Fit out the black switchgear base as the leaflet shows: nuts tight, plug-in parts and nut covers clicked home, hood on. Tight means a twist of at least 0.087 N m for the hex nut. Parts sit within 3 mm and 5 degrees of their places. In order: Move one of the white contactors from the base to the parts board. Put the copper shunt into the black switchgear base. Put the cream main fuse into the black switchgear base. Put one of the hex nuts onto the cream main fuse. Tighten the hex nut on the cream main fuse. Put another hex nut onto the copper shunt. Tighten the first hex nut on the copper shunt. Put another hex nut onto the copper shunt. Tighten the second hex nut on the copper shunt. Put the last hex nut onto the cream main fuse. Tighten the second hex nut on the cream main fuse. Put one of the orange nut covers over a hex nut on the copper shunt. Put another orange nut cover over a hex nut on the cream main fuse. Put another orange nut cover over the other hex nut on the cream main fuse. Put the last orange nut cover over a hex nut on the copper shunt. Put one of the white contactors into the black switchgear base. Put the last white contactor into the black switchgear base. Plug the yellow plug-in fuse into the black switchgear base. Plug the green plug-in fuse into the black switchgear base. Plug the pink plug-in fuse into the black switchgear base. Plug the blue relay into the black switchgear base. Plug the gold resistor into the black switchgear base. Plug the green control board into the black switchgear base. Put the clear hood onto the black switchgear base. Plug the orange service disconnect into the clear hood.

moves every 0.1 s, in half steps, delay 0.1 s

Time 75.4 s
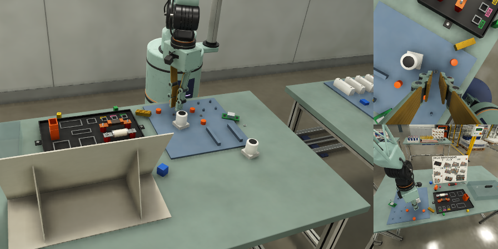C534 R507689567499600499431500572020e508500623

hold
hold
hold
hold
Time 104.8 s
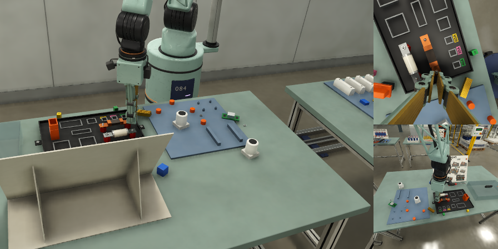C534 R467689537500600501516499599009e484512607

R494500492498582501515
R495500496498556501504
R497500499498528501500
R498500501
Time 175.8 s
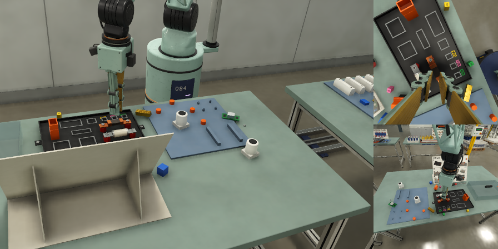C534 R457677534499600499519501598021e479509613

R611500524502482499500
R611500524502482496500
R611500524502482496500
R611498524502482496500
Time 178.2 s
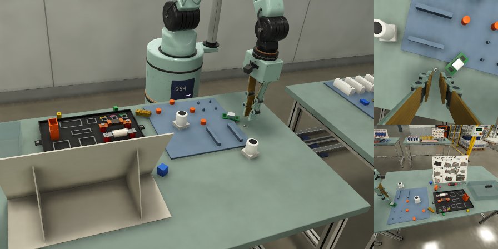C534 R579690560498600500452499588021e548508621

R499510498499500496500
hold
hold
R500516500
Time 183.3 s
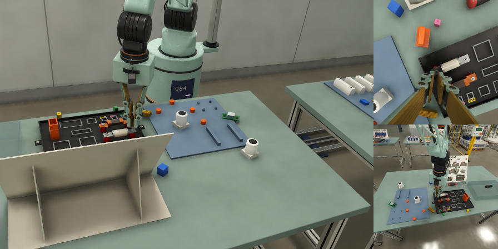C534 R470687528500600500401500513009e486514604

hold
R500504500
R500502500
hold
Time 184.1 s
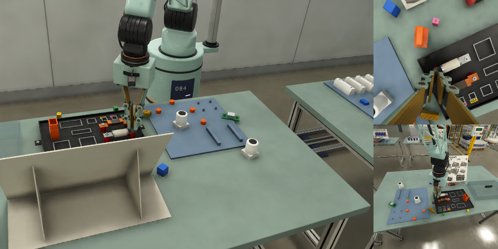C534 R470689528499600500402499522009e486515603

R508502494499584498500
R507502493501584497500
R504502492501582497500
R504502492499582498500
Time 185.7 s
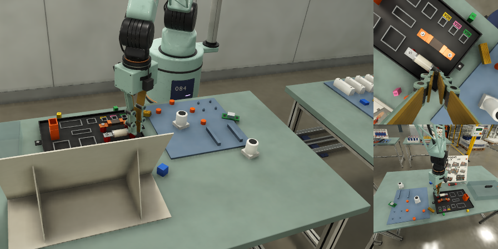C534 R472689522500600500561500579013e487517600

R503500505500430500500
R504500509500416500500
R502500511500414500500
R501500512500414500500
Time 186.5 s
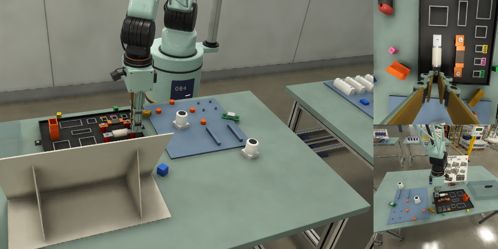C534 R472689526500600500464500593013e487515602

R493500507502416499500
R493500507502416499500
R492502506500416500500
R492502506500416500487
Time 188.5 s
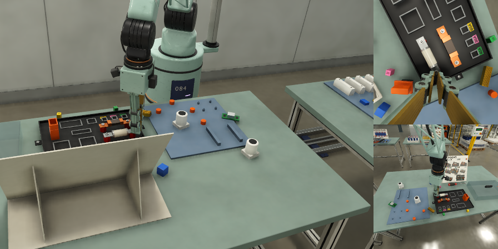C534 R473689523500600500527500596009e488517600

R495500496500548500504
R497498499498522501500
hold
hold
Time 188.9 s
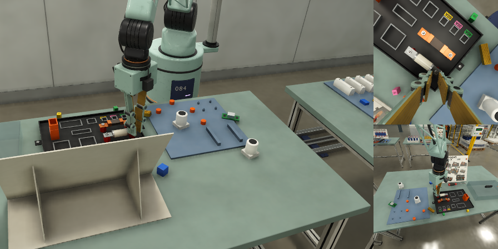C534 R472689522501600500560499580021e487517599

R499500498500500500500
hold
hold
hold
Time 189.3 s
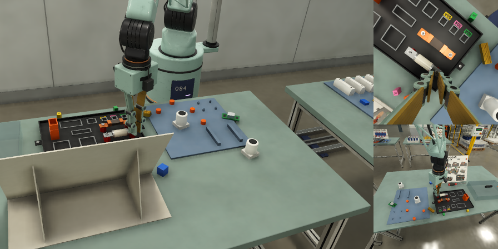C534 R472689522500600500561500579013e487517599

R501500504500466500500
R503500508500432500500
R504500509500416500500
R502500511500416500500
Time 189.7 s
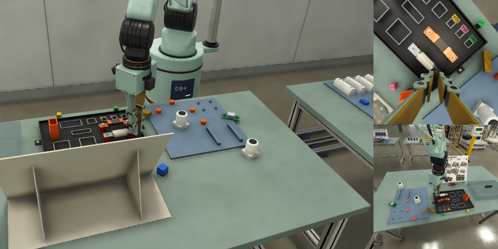C534 R472689523500600500541500591013e487517600

R501500512500414500500
R499500513500414500500
R498500511500416500500
R497500509500416500500
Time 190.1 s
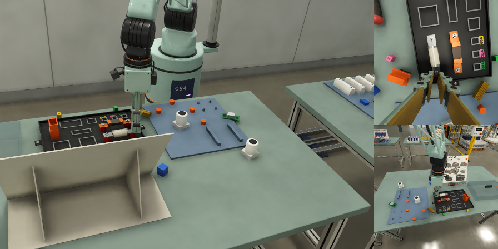C534 R473689525500600500481500598013e487516601

R496500508500416500500
R494502509500416500500
R491500508500416500500
R492500506501416502500
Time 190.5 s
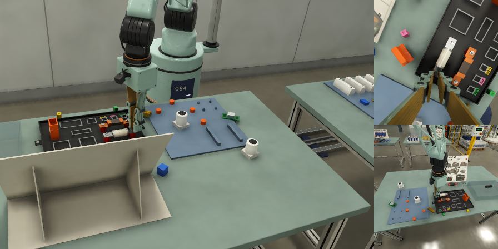C534 R472689527500600499428501570013e487515602

R491500504501416502500
R492500503501432502487
R494500502500460500500
R502500499500502500500
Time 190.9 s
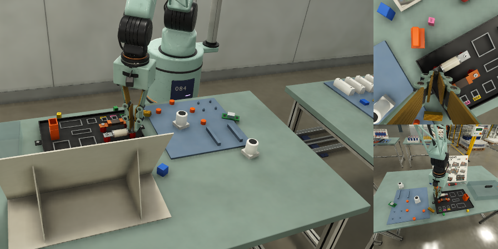C534 R470689528500600500402500520013e486515603

R506500498500548500500
R509500496500576500500
R508500494500586500500
R507500493499586498500
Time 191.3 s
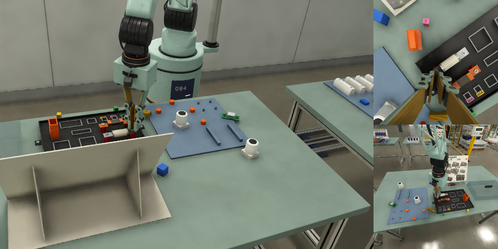C534 R471689528499600500409500542009e487515602

R507500493499584498500
R504500492499584498500
R503500491499584498500
R500500490497584499500
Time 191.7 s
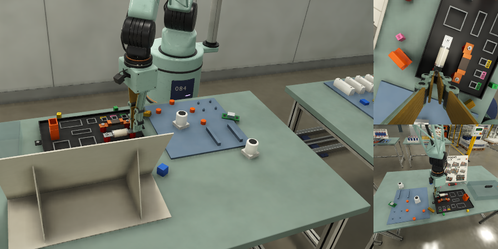C534 R472689526499600501450499587009e488516601

R500500490497586499500
R498498489498586501500
R496498491500584500500
R494498492497584499500
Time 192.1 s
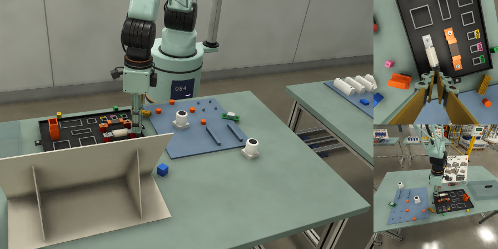C534 R473689524500600501509499600009e488516600

R494498492497580499514
R495498496498556501504
hold
R498500504499474503500
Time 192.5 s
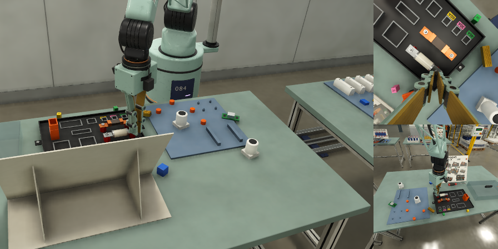C534 R472689522501600500558499581015e487517599

R502500506498436501500
R504500509500416500500
R502500511500414500500
R502502511500416500500
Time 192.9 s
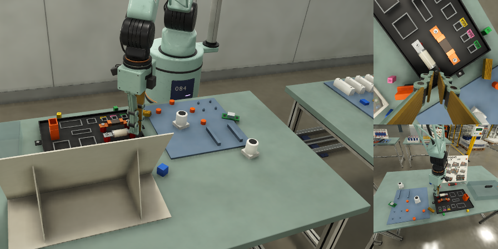C534 R472689523500600500527500596013e487516600

R501500512500416500500
R497500509500416500500
R495500511500416500500
R494500509500416500500
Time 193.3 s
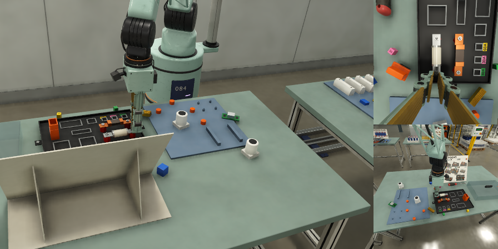C534 R473689525500600500467500594013e487515601

R494500509500416500500
R493500507501414502500
R492500506501414502500
R491500504500416500500
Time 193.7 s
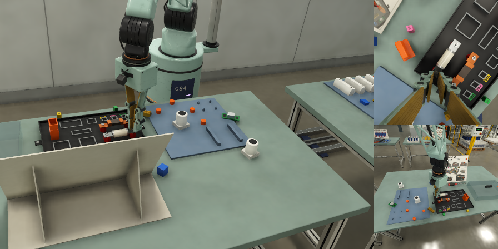C534 R471689527500600499419500558013e487515602

R491500504500432500487
R496500501500462500500
R502500499501504502500
R505500497500548500500
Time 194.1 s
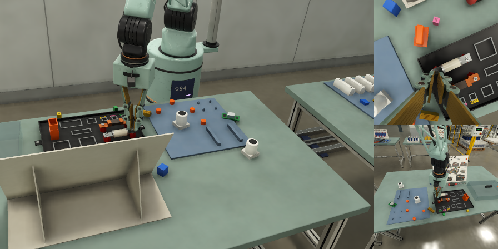C534 R470689528500600500401500516010e486515603

R508500494500576500500
R508500494500586500500
R507500493500586500500
R506500491499586498500
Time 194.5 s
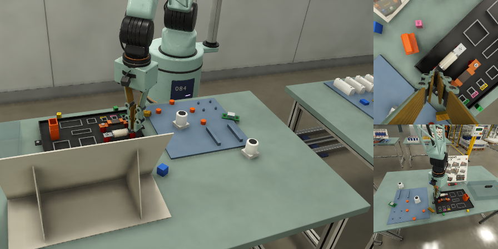C534 R471689527499600501417499555009e487515602

R503500491497586499500
R503500491497588499500
R500500490498586501500
R498498489499586498500
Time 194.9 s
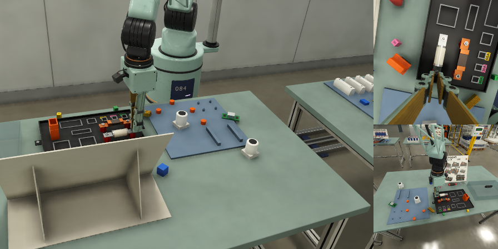C534 R473689526499600501463499593009e488516601

R498498489499586498500
R496498491498586501500
R494500492498588504500
R493500493499582503514
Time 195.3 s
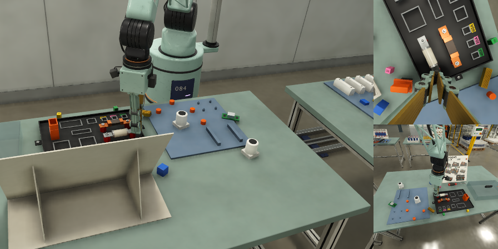C534 R473689523501600501523499597009e487517600

R494498495497556499504
R494498499499528498500
R496498501500510500500
R497498502501504502500
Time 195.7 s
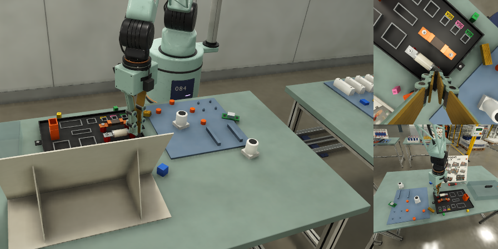C534 R472689522501600500560500580009e487517599

hold
hold
hold
hold
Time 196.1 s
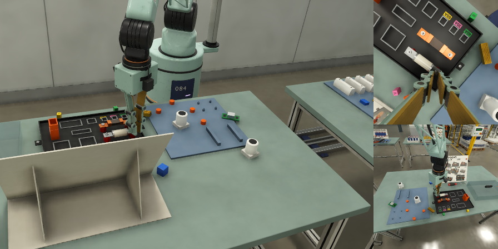C534 R472689522500600500561500579013e487517600

R502500503500466500500
R505500507500432500500
R504500509500416500500
R502500511500416500500
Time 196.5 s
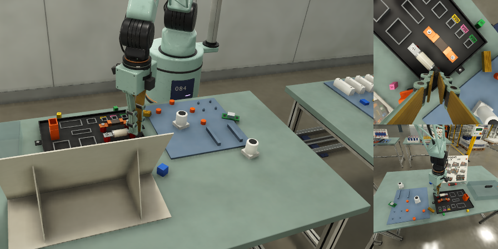C534 R472689523500600500548500588013e487517600

R501502512500414500500
R500500510500416500500
R497500509500416500500
R495500511500416500500
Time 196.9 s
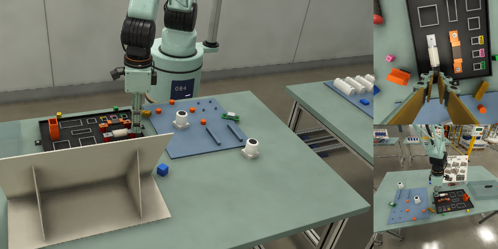C534 R473689525500600500481500598013e488516601

R495500511500416500500
R494500509500416500500
R493500507500416500500
R492500506500416500500
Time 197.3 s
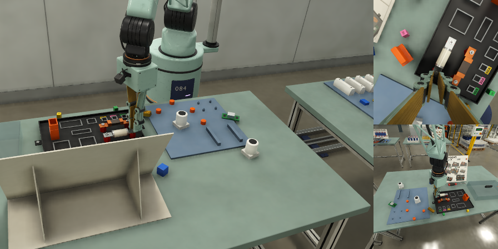C534 R472689527500600499429501570013e487515602

R491500504501414502500
R491500501501430502487
R496500501501460502500
R500500500500504500500
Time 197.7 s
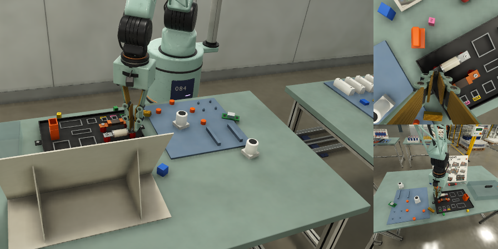C534 R470689528500600500402500519013e486515603

R504500499500548500500
R508500497500576500500
R508500494500586500500
R508500494500588500500
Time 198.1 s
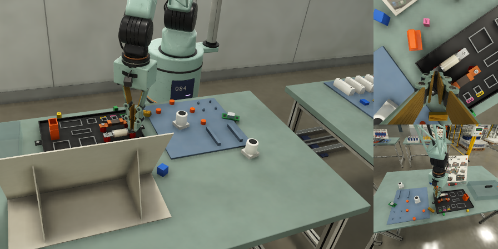C534 R471689528500600500409500541009e487515602

R507500493499586498500
R504500492499586498500
R503500491499586498500
R502500492499586498500
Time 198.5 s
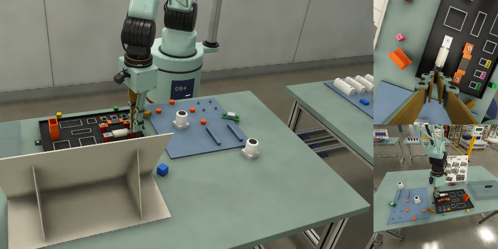C534 R472689526500600501450499587009e488516601

R500500490497584499500
R499500491497584499500
R496500491498586501500
R496500491498586501500
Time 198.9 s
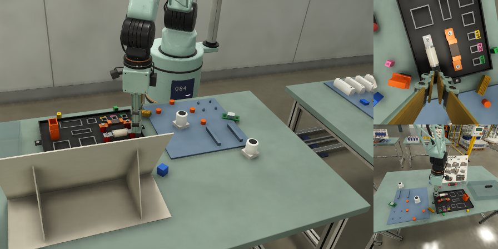C534 R473689524500600501508499600009e487516600

R494500492498580501514
R495500496498556501504
R497500499498522501500
R501500504498474501500
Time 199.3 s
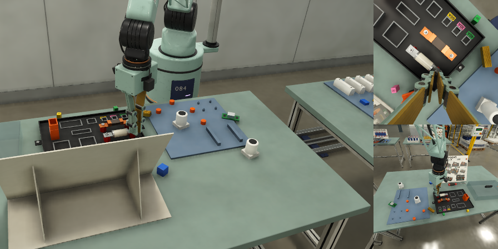C534 R472689522500600501558499581012e487517599

R503500505498436501500
R504500509500418500500
R502500511500414500500
R501500512500416500500
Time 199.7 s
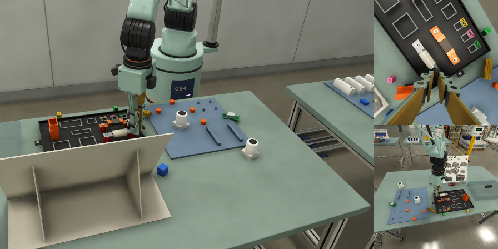C534 R473689523500600500527500596013e488516600

R500500510500416500500
R497500509502416499500
R497500509502414499500
R494500509500416500500
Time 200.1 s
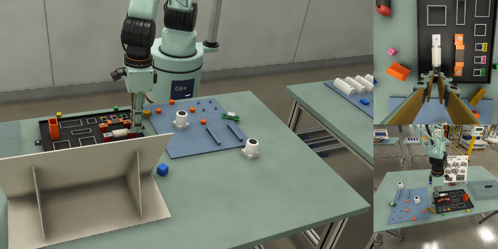C534 R472689525500600500467500594013e487515601

R494500509500416500500
R493500507500416500500
R492500506500416500500
R491500504500416500500
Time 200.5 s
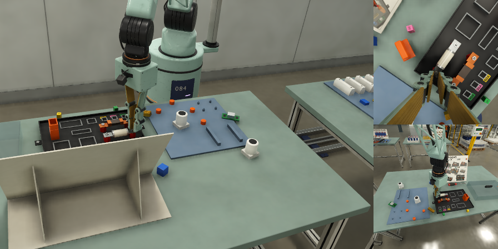C534 R471689527500600500419500558013e487515602

R492500503500432500487
R496500501501460502500
R500500500501502502500
R505500497500546500500
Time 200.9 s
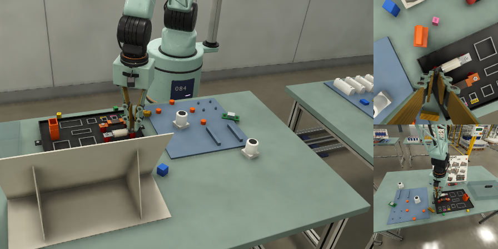C534 R470689528500600500401500515010e486515603

R508500497500576500500
R508500494500586500500
R507500493500588500500
R507500493499586498500
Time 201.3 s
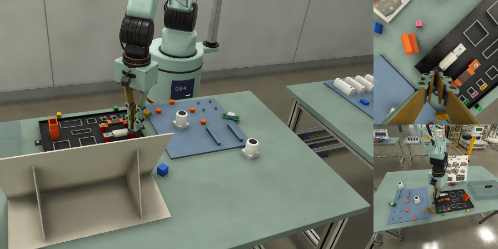C534 R471689527499600501417499555009e487515602

R504500492497586499500
R503500491497586499500
R500500490497586499500
R500500490499586498500
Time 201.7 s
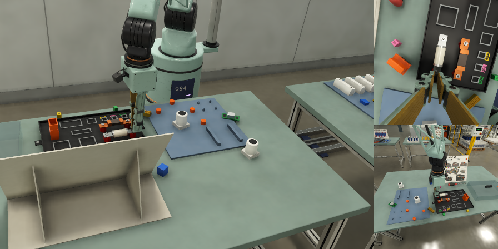C534 R473689526499600501463499593009e488516601

R498500489499586498500
R496500491498586501500
R494500492498586501500
R494500492498582501514
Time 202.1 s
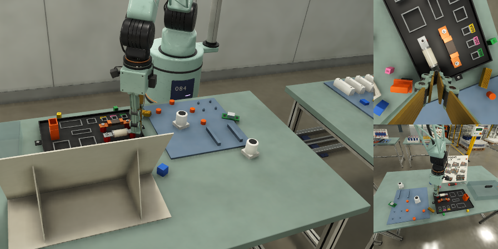C534 R473689524501600501515499599009e487517600

R495500496498558501504
R496500498498528501500
R498500501498510501500
hold
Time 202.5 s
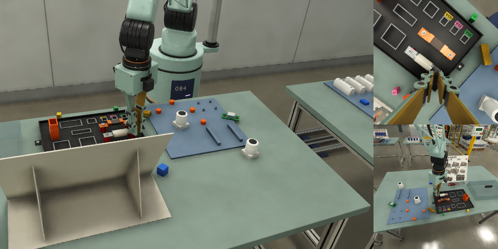C534 R472689522500600501560499580013e487517599

hold
hold
hold
hold
R501500504500466500500
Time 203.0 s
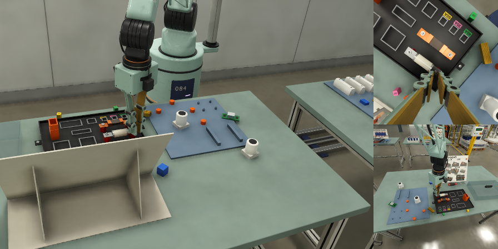C534 R472689522500600500561500579013e487517600

R503500508500432500500
R504500509500414500500
R502500511500414500500
R501500512500416500500
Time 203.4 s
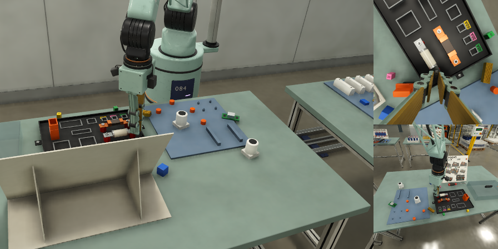C534 R473689523500600500519500598013e487516600

R500500510500416500500
R498500508500416500500
R497500509502416499500
R494500509502416499500
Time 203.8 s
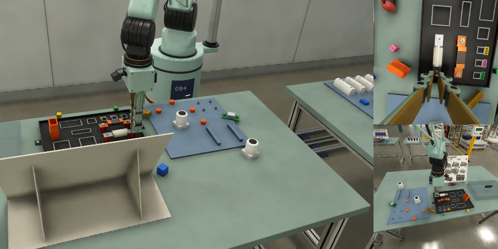C534 R472689526500600499460501592013e487515602

R493500507500414500500
R491500508500414500500
R491500508501416502500
R491502504501416502500
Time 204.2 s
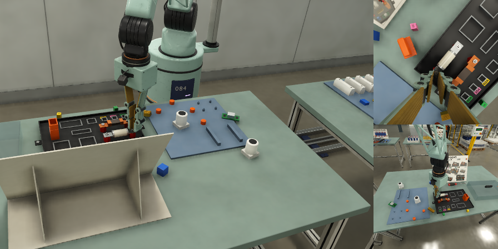C534 R471689527501600500414501552013e486515602

R492500503500432500486
R496500501500462500500
R500500500500504500500
R506500498500546500500
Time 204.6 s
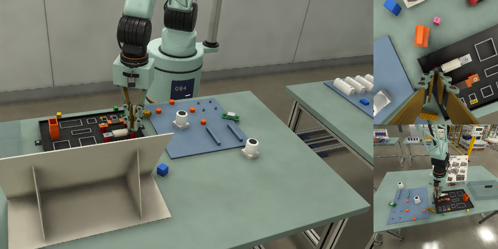C534 R470689528500600500401500515010e486515602

R508500497500576500500
R508500494500586500500
R507500493500586500500
R507500493499584498500
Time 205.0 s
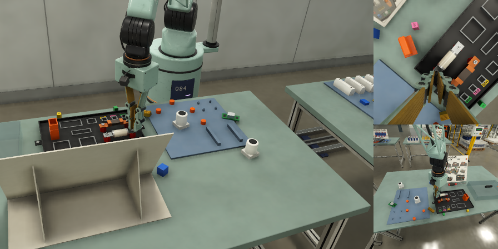C534 R472689527499600501421499562009e487515602

R504500492499586498500
R503500491497586499500
R502500492497586499500
R500500490497586499500
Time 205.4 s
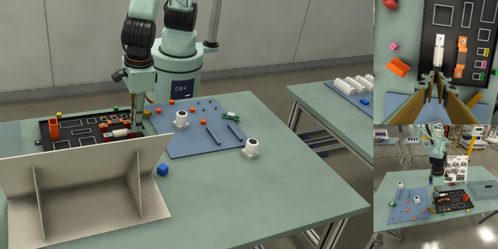C534 R473689525499600501471499596009e488516601

R498500489499586498500
R496500491500584500500
R494500492498584501500
R494500492497580502515
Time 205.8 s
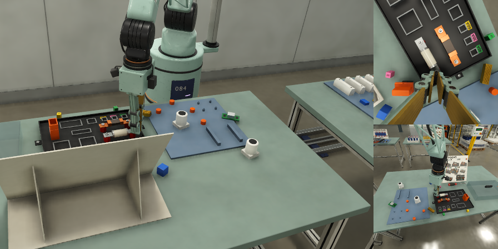C534 R473689523500600501531499595009e487517599

R495500496498556501504
R497500499498522501500
R499500506498474501500
R501500509500436500500
